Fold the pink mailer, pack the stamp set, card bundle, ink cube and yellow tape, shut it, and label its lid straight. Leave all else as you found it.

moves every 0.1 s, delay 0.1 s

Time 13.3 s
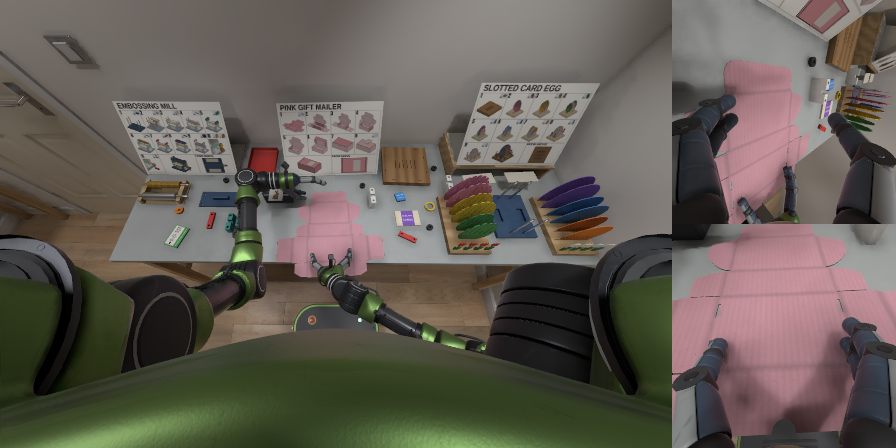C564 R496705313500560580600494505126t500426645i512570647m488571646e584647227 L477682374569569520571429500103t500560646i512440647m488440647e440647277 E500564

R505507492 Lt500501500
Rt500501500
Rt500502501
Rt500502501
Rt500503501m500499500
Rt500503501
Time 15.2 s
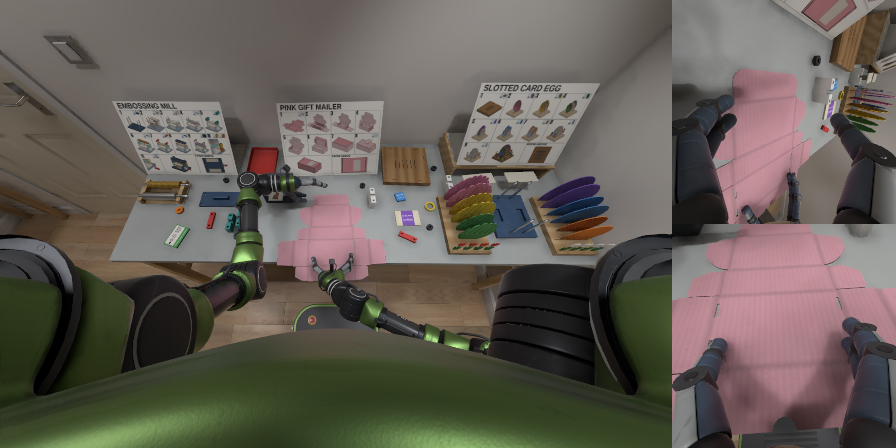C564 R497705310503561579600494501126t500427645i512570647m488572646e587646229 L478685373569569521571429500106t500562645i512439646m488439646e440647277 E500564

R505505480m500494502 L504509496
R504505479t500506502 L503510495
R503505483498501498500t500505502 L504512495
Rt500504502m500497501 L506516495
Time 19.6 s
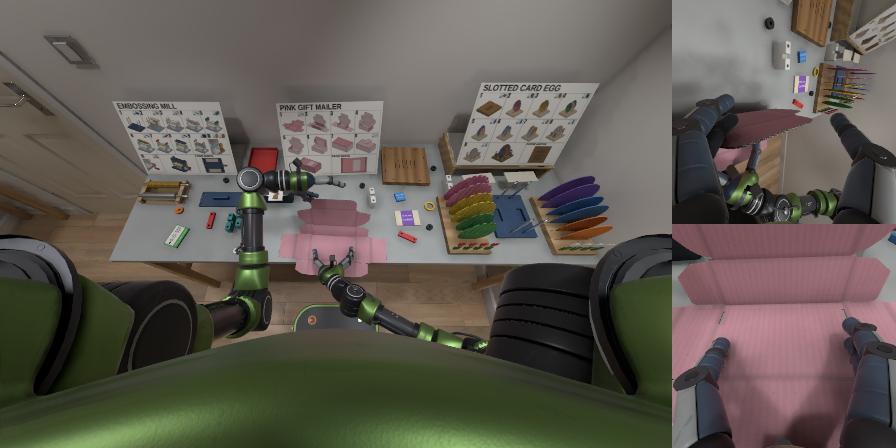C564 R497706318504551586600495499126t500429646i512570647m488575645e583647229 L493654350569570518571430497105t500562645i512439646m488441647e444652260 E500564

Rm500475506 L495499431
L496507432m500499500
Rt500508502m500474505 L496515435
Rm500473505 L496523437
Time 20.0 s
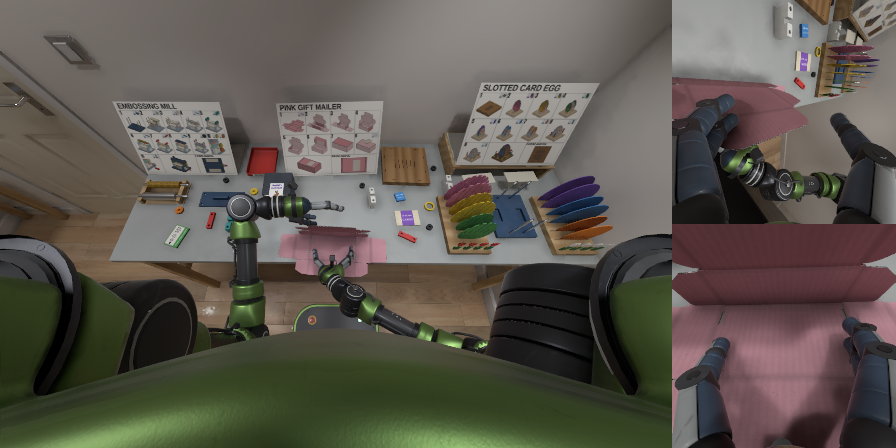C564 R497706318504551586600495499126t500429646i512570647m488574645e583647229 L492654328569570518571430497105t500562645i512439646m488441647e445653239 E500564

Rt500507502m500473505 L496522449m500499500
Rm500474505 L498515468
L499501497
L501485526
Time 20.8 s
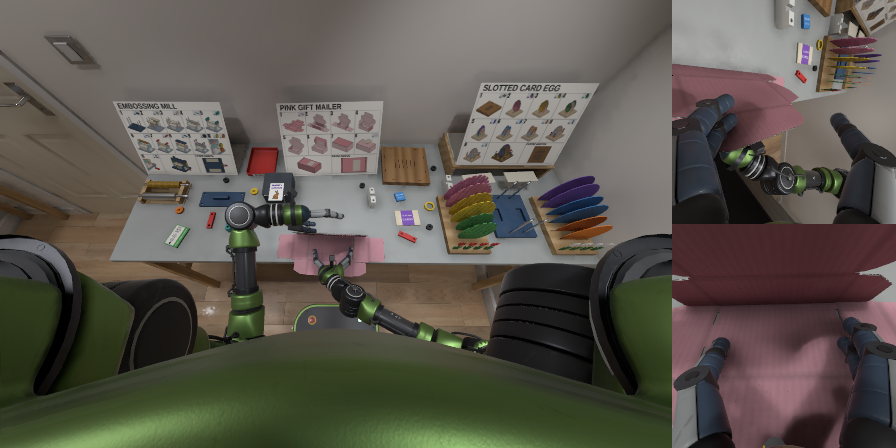C564 R497705318504551586600494499123t500429646i512570647m488568647e583647230 L492653328570570518571430497105t500562645i512439646m488440647e446652233 E500564

L502500568
Rt500505502m500481504 L499506564
L497512561
Rm500482504 L497518560
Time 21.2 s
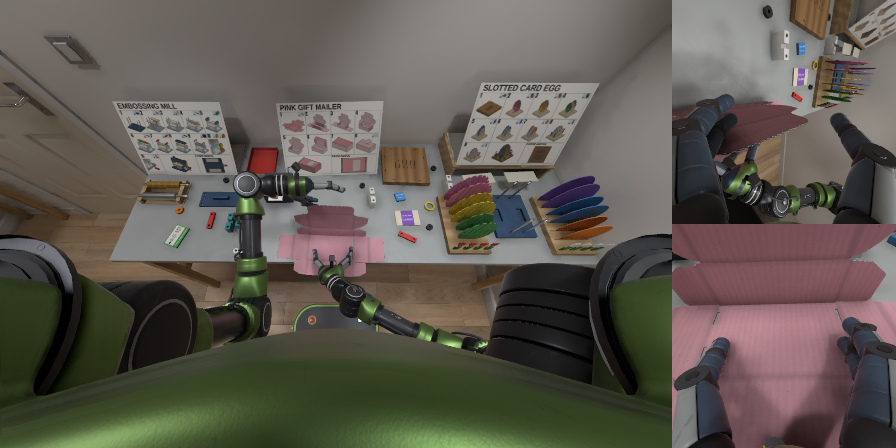C564 R497705318504551586600494499123t500429646i512570647m488568647e583647230 L493653350570569517571430497105t500562645i512439646m488440647e444652256 E500564

Rt500505502m500483504 L495523557
L492526552
R500503500m500484504 L481523541
R501498500t500504502 L464516527
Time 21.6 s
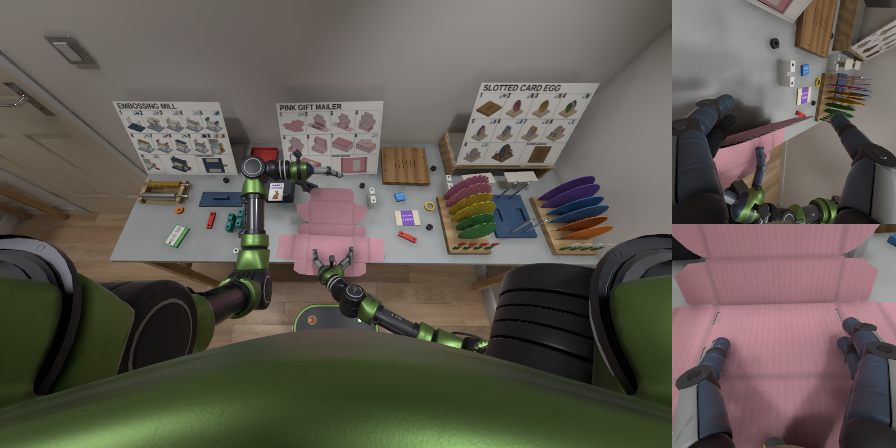C564 R497705318504551586600494499123t500429646i512570647m488568648e583647230 L491661368570569517571429497105t500562645i512439646m488440647e444649273 E500564

R501495499m500485504 L460508514
Rm500487503 L470502505
Rt500500499m500494501
Rt500496498m500501499
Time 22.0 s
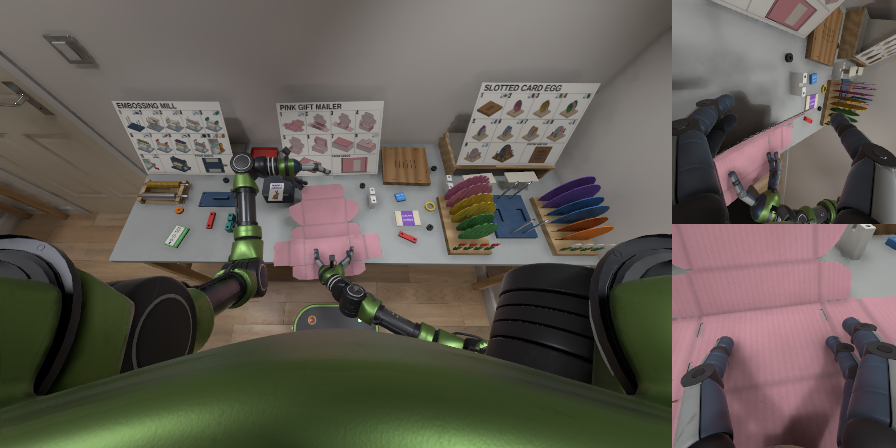C564 R498704317505552585600493499113t500433648i512570647m488555651e584647228 L481664373570569518571429497105t500562645i512439646m488440647e441647278 E500564

Rm500506498
Rt500497499m500509498
Rm500510497 L500500499
Rm500510497
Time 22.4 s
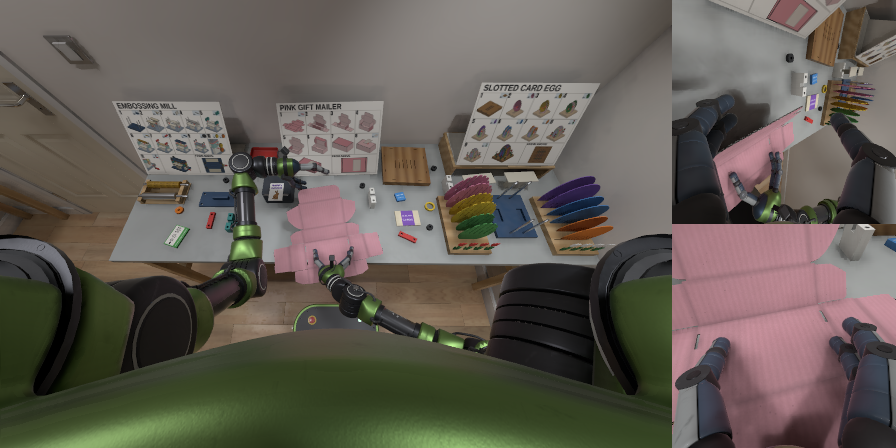C564 R498704317505552585600493499120t500429646i512570647m488561649e584647229 L480663373570569518571430497105t500562645i512439646m488440647e440646279 E500564

R499499500m500509498
Rm500507498 L500500499
Rm500505498
L500500499
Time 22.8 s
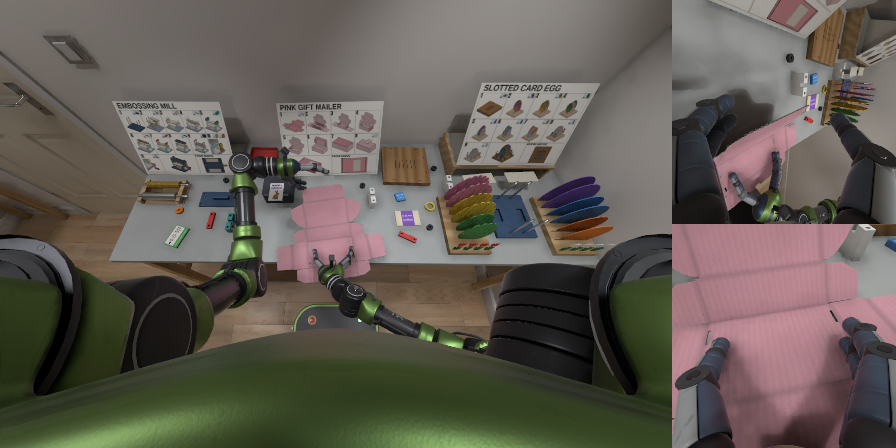C564 R497704317505552586600493499125t500429646i512570647m488571647e584647229 L480664373570569518571430497105t500562645i512439646m488440647e440647278 E500564

L500500499
hold
Rm500501500
hold
R500497499e499497500 L500496499e500497500
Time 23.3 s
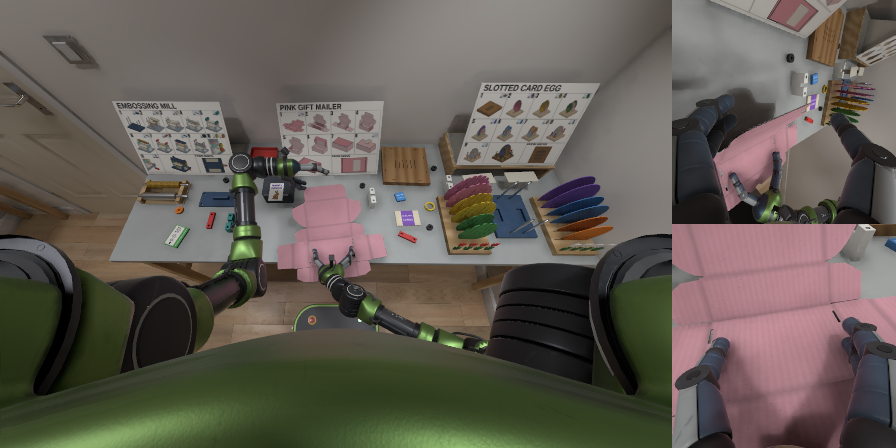C564 R497704317505552585600493499126t500429646i512570647m488572646e584647229 L480664373570569518571430497105t500562645i512439646m488440647e440647278 E500564

R500490499m500500501e499490500 L500490499e500490500
R500482499e499482500 L500481499e500482500
R500474499m500499501e500476500 L500473499e500476500
R500467499m500499500e501473499 L500467499e500473501
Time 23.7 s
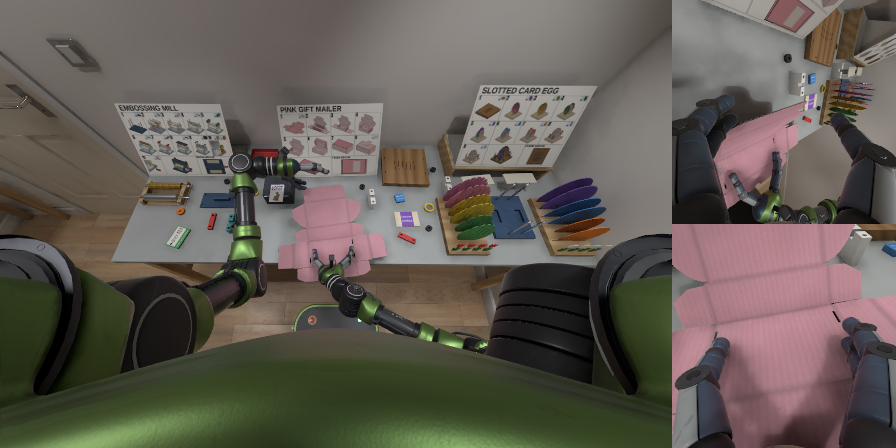C564 R497704317505552585600493499125t500429646i512570647m488572647e584648229 L480664373570569518571430497105t500562645i512439646m488440647e440648278 E500564

R500467499e501472499 L500467499e500473501
R500469499m500499500e500473499 L500469499e500473500
R500472499e500473500 L501472499e500473500
R500473499e499473500 L501473499e500473500
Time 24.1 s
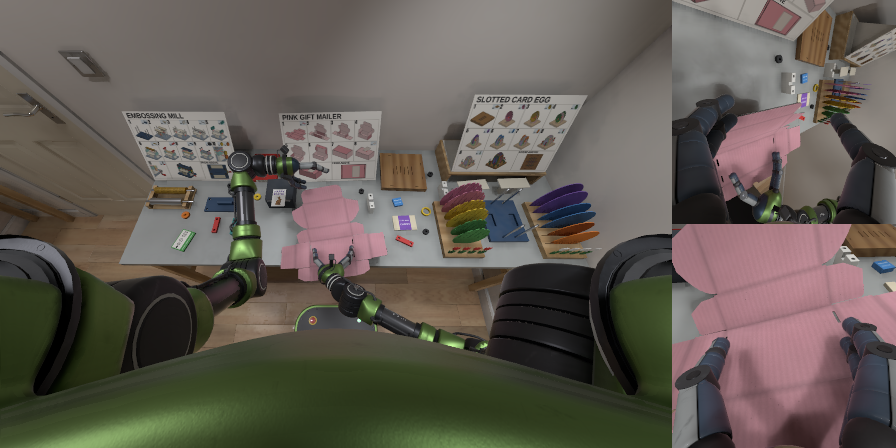C564 R497702317505552585600493499125t500429646i512570647m488571647e584648229 L480662373570569518571430497105t500562645i512439646m488440647e440648279 E500564

R500473499e499473500 L500473499e500473500
R500473499e499473500 L500473499e500473500
R500473499e499473500 L500472499e500473500
R500473499e499473500 L500472499e500473500
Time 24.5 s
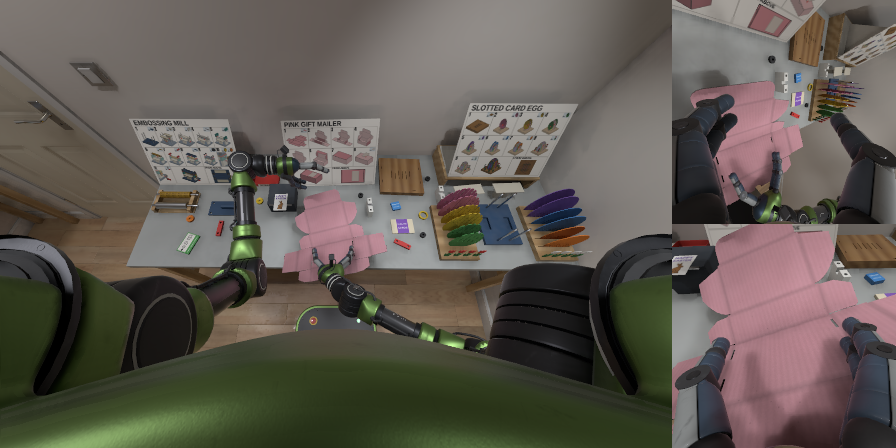C564 R497702317505552585600493499125t500429646i512570647m488571647e584648229 L480662373570569518571430497105t500562645i512439646m488440647e440648279 E500564

R500473499m500499499e499473500 L500473499e500473500
R500473499e499473500 L500473499e500473500
R500476499e498473500 L500477498e500473499
R500483499m500501500e498477501 L500483498e500476499
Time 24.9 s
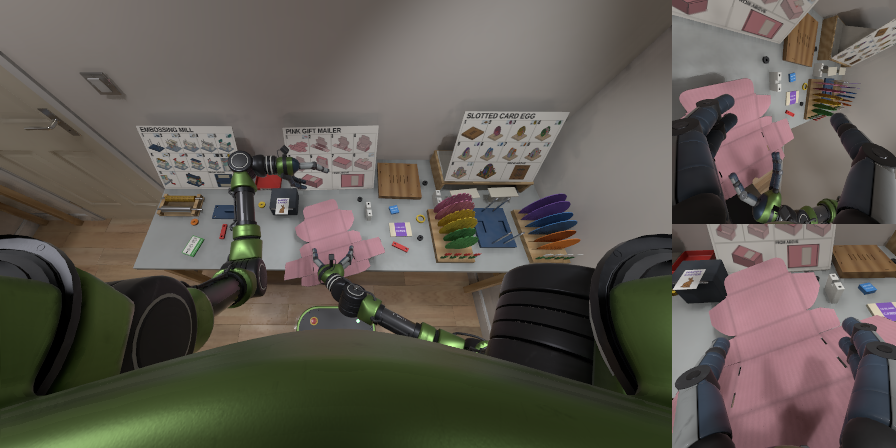C564 R497702317505552585600493499124t500429646i512570647m488570646e584648229 L480662373570569518571430497105t500562645i512439646m488440647e440648279 E500564

hold
L500496499
hold
hold
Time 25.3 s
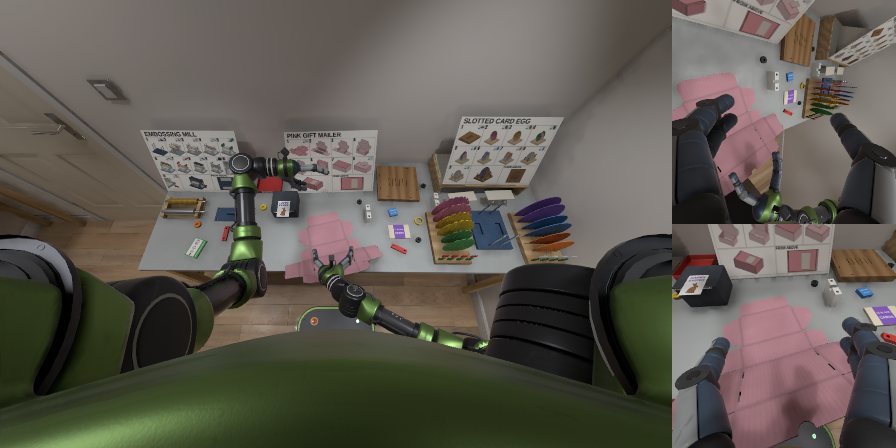C564 R497704317505552586600493499125t500429646i512570647m488571646e584647229 L480664373570569518571430497105t500562645i512439646m488440647e440647278 E500564

R505499499497498500500 L500497500
R509498499494497500500 L499497499
R514497500491496500500 L498497499500499500500
R516496500490495501500 L497496499
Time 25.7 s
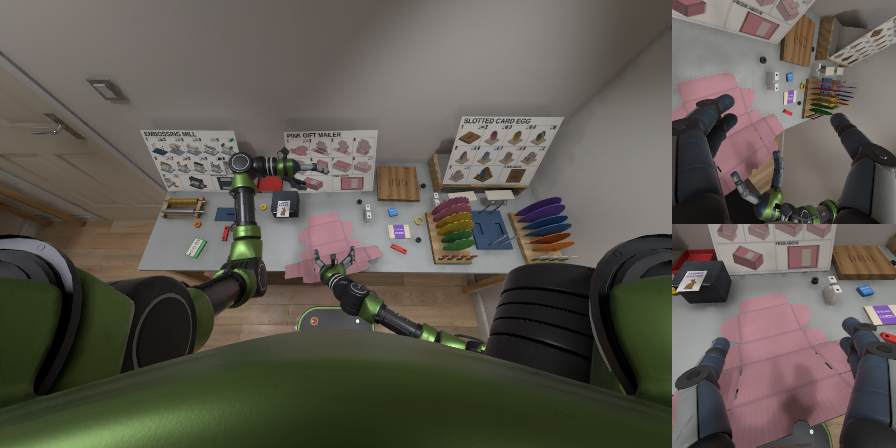C564 R499704317503555583600493501125t500429646i512570647m488571646e584647227 L480664373570569518571430497105t500562645i512439646m488440647e440647278 E500564

R517495500489494501500 L497496499
R520495501488493501500 L495495499500499500500
R523494502487492501500 L494495498500498500500
R526494502490491501500 L493494499
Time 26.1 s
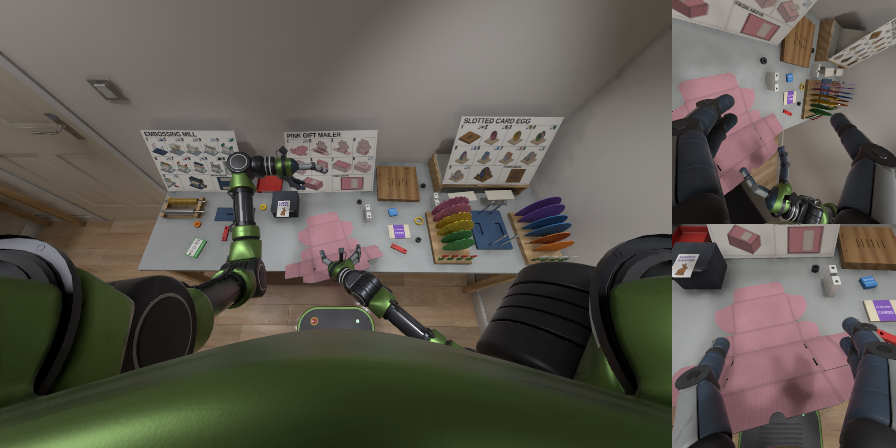C564 R505704318498566575599493508125t500429646i512570647m488571646e583645219 L478663373570569518571430498105t500562645i512439646m488440647e440647278 E500564

R529494501496491501500 L493493499500498500500
R533495500503490501500 L494493500
R536496500509489501500 L495494500
R534496501512489501500 L496495500501499500500
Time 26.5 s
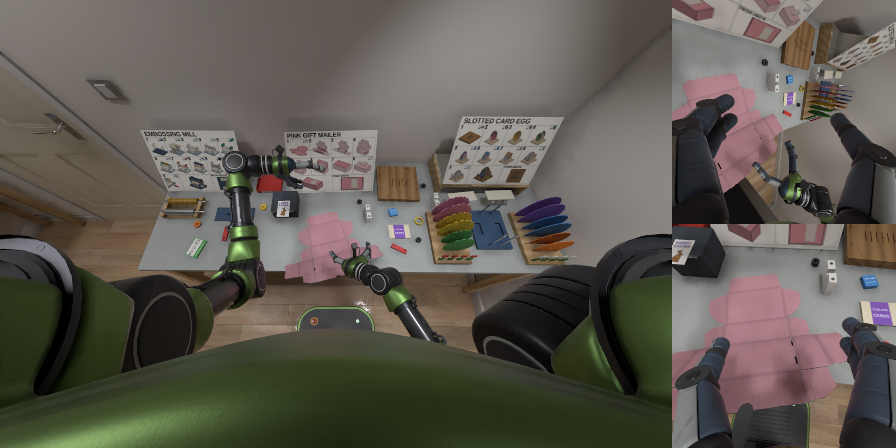C564 R515703318490569572598495519125t500429646i512570647m488571646e576643207 L476661373569569520571430499105t500562645i512439646m488440647e439647278 E500564

R528496501513491501500 L497496499
R518497501510494501500 L498497499500499500500
hold
R504499500
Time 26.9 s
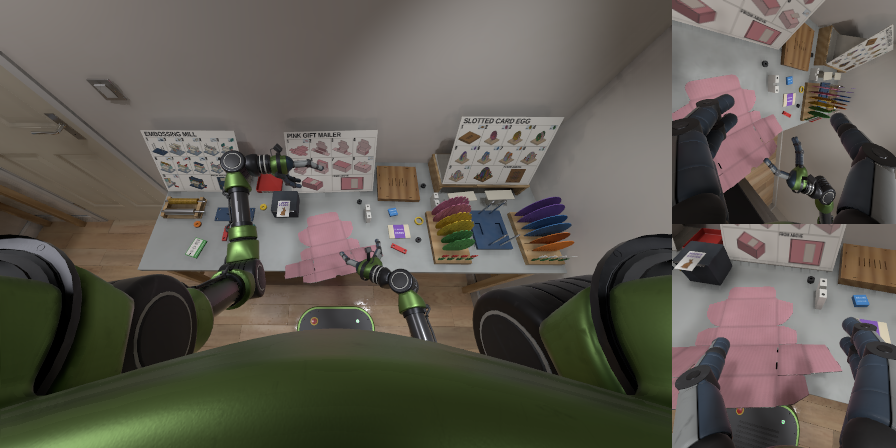C564 R524701319482560578596493527125t500429646i512570647m488571646e562641199 L475660373569569521571430500105t500562645i512439646m488440647e439647278 E500564

L500499499
R501499499
hold
hold
hold
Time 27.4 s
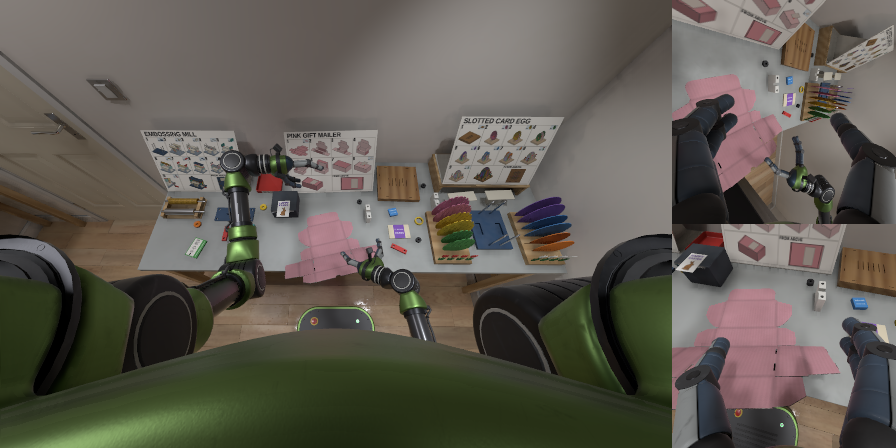C564 R524701319482559579596493528125t500429646i512570647m488571646e561641198 L475660373569569521571430500105t500562645i512439646m488440647e439647278 E500564

L500499499
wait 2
R500500499
R500505499e500506501 L500504499e500505500
R500512499e500513501 L500511499e500512500
R500520499e500521501 L500520499e500521500
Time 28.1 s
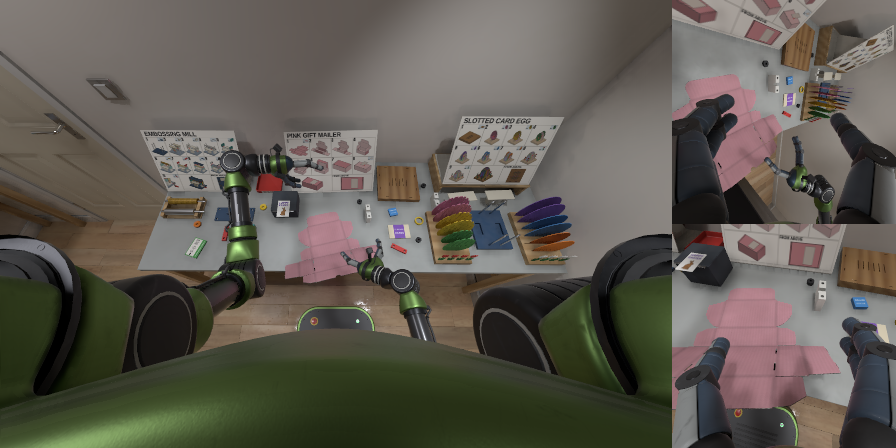C564 R524701319482559579596493528125t500429646i512570647m488571646e561640198 L475660373569569521571430500105t500562645i512439646m488440647e439646278 E500564

R500527499e499526501 L500527499e500526499
R500532499e499529502 L500532499e500528499
R500532499e499529502 L500532499e500528499
R500530499e499528501 L500530499e500528499
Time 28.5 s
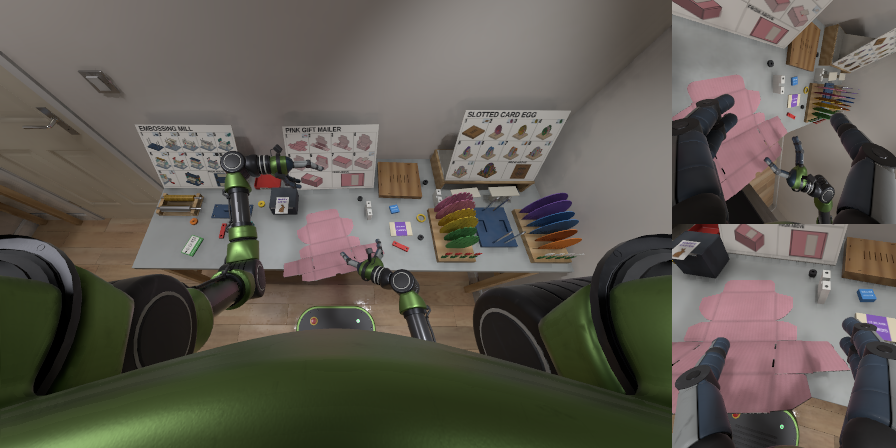C564 R524702319481559579596493528125t500429646i512570647m488571646e561640198 L475661373569569521571430500105t500562645i512439646m488440647e439646278 E500564

R500528499e500528501 L500527499e500528499
R500527499e500528501 L500526498e500528500
R500526499e499528500 L501526499e500528500
R501527499e499528500 L501527499e500528500
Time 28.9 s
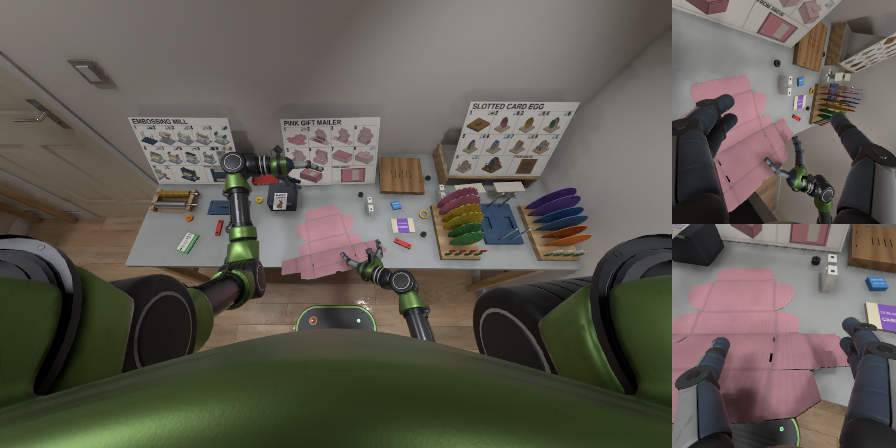C564 R524703319482559579596493528125t500429646i512570647m488571646e561640199 L475661373569569521571430500105t500562645i512439646m488440647e439646278 E500564

R501527499e499528500 L501527499e500528500
R500528499e499528501 L500527499e500528500
R500527499e500528501 L500526499e500528500
R500525499e500528500 L500524499e500528500
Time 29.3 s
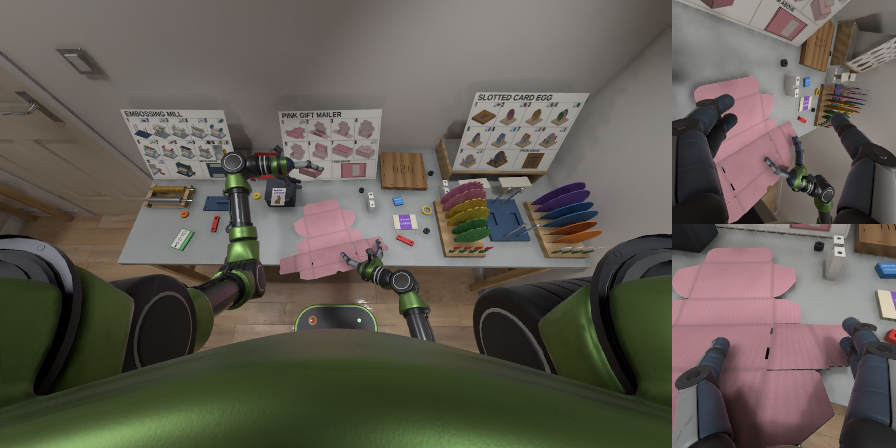C564 R524703319482559579596493528125t500429646i512570647m488571646e561640199 L475661373569569521571430500105t500562645i512439646m488440647e439646278 E500564

R500519499e500526499 L500519499e500526501
R500512499e500518499 L500512499e500518501
hold
hold
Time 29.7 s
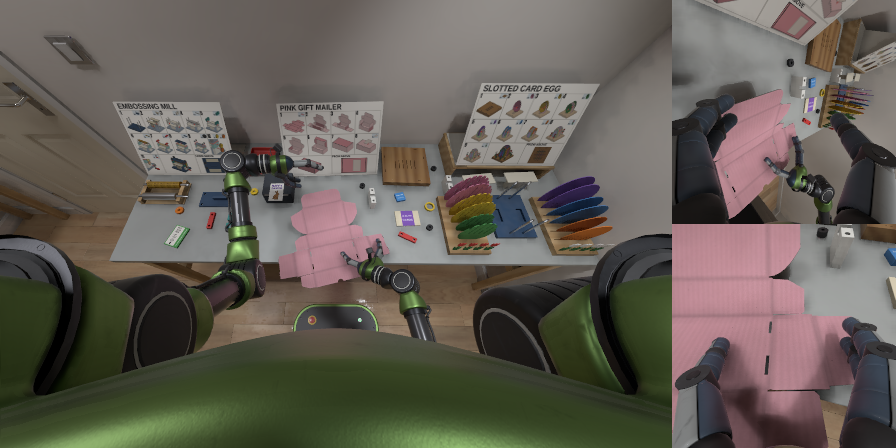C564 R524701319482559579596493528125t500429646i512570647m488571646e561640198 L475659373569569521571430500105t500562645i512439646m488440647e439646278 E500564

hold
hold
R500506499
R500511498
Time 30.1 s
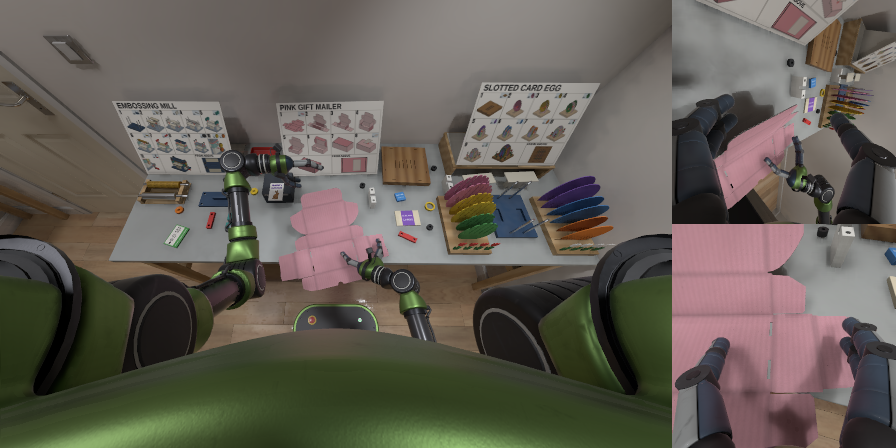C564 R524701319482559579596493528125t500429646i512570647m488571646e561640198 L475659373569569521571430500105t500562645i512439646m488440647e439647278 E500564

R500516496500500499500
R500516495
R500512496
R501509496
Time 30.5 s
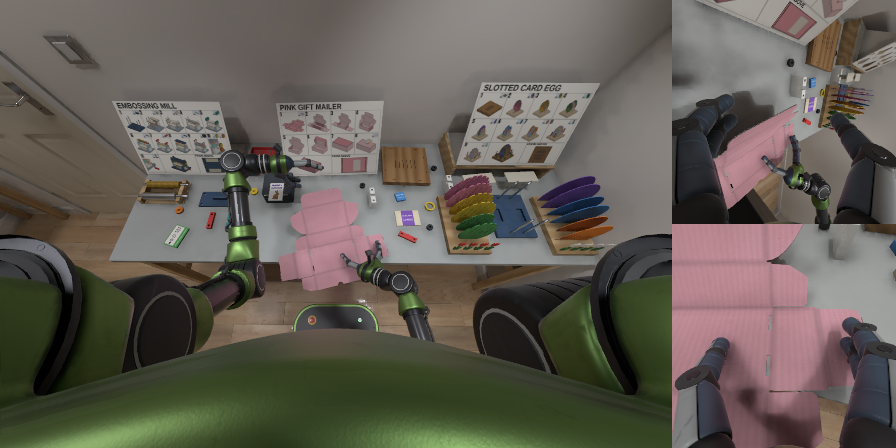C564 R524705318482558579596493528125t500429646i512570647m488571646e561641199 L475659373569569521571430500105t500562645i512439646m488440647e439647278 E500564

R501508497499502498500 L500501500
R501507498499504498500 L500503500
R501507498499507497500t500499500 L500506500
R501507499499510497500 L501510500
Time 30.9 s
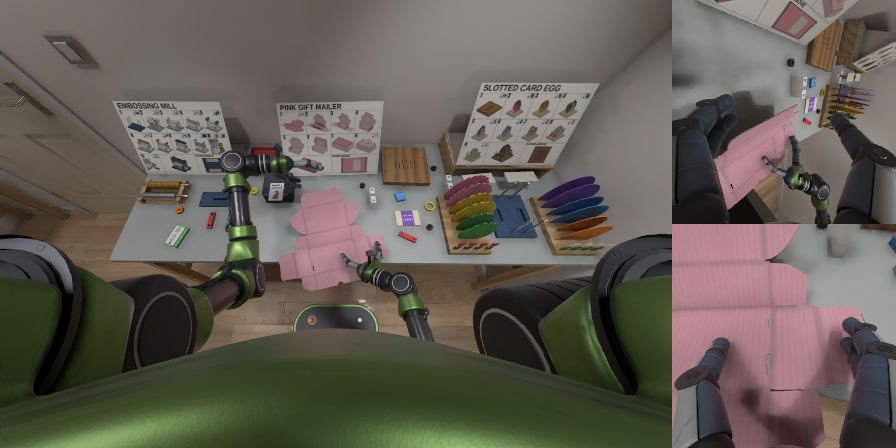C564 R524705318482558579596494526125t500428646i512570647m488571646e561641199 L475660374569569521571430500105t500562645i512439646m488440647e439647278 E500564

R501507499499511498500 L500512500
R501507499499511498500t500501500m500499501 L500513500
R501507499499511498500 L500512500
R502506499499512498500t500504501 L501512500
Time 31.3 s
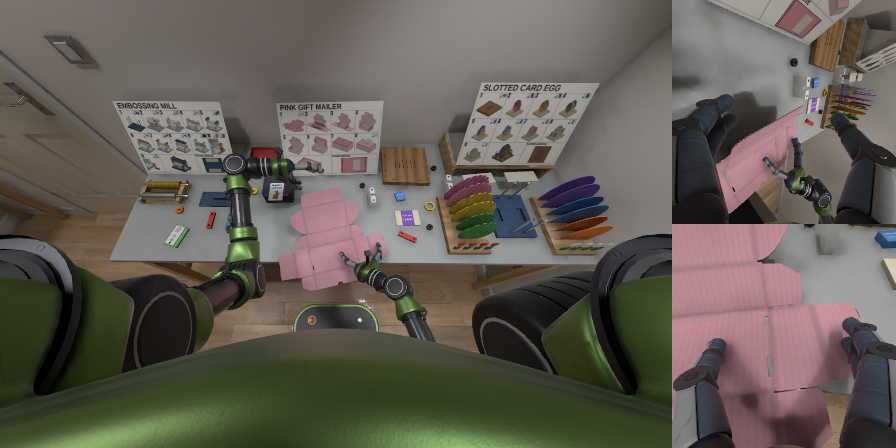C564 R524705319491559581599494516126t500425644i512570647m488572646e567640199 L475664374569569521571430500105t500562645i512439646m488440647e439647278 E500564

R502506500499512498500 L501510500
R501506500499511498500t500506502 L501507500
R501505501t500507503m500497501
Rt500508503 L500502500
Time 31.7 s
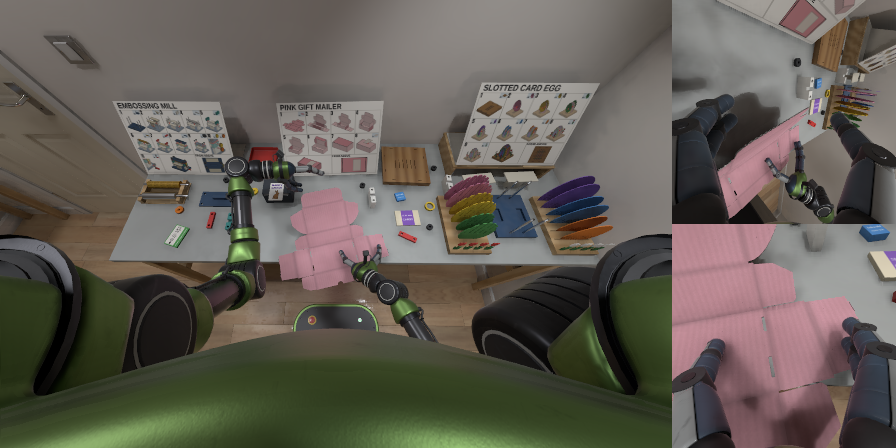C564 R524705318499559581600494505126t500425644i512570647m488572646e575640201 L476667374569569521571430500105t500562645i512439646m488440647e439647278 E500564

R503505501500503498500m500496501
Rt500508503
hold
Rt500509503m500496501
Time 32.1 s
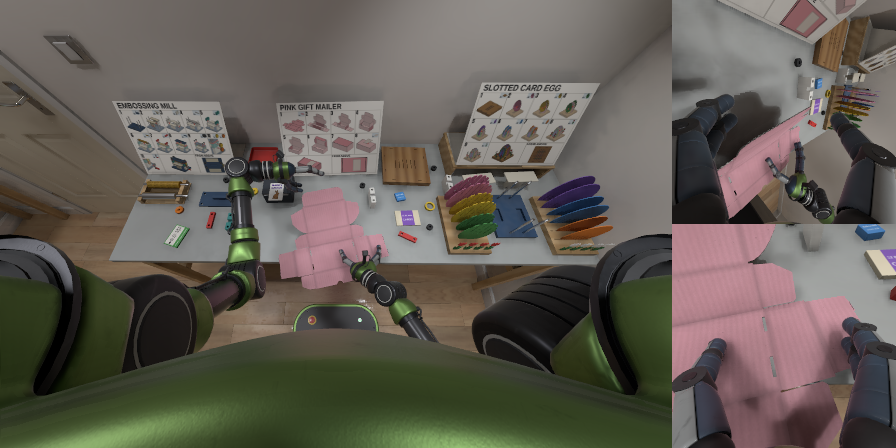C564 R524705319501559581600494503126t500426644i512570647m488572646e577640202 L476667374569569521571430500105t500562645i512439646m488440647e439647278 E500564

Rm500496501
Rt500509504m500495502
Rt500510504 L501500500
L501500501
hold
Rt500510503
